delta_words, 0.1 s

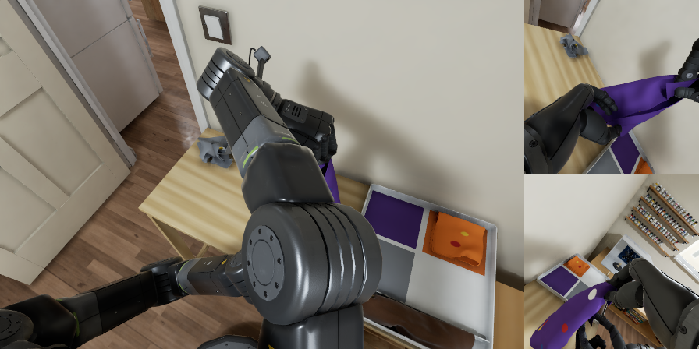R 88 421 344, 30 95 -8, 90 -31 -30, 0, tips 16 41 126, 24 52 126, 5 46 125, -10 43 56, -22 41 51. L 74 548 317, 85 28 44, 52 -30 -80, 25, tips 15 -27 124, 24 -67 125, 6 -67 125, -10 -40 66, -21 -39 60. Base. Camera 1613, -4 81 58, 100 5 0

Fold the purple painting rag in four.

R right 0t501518494i497491497m500494497r500500500l500500500 L right 0 open 1t500500500i500500500m500500500r500500500l500500500 B500500500
